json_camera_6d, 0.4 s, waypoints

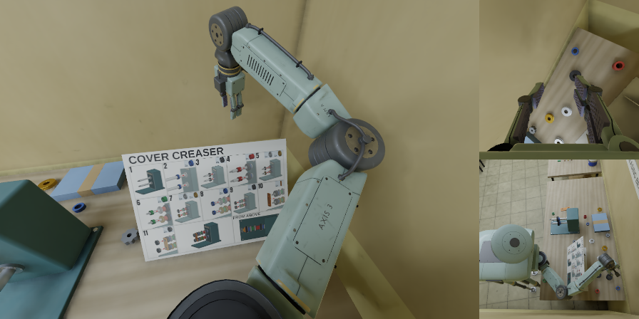R -34 -190 586, -4 44 90, 63 71 -32, 55. Base. Head -12 40. Camera 506, 0 -76 -64
{"arm": {"position": [-0.034, -0.190, 0.586], "rotation": [0.775, -0.555, 0.303, 0.631, 0.709, -0.316], "gripper": 0.055}, "base": [0.000, 0.000, 0.000], "head": [-0.202, 0.700]}

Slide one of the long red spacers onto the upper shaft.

{"arm": {"position": [0.043, -0.077, 0.640], "rotation": [0.790, -0.480, 0.381, 0.613, 0.593, -0.523], "gripper": 0.055}, "base": [0.000, 0.000, 0.000], "head": [-0.201, 0.700]}
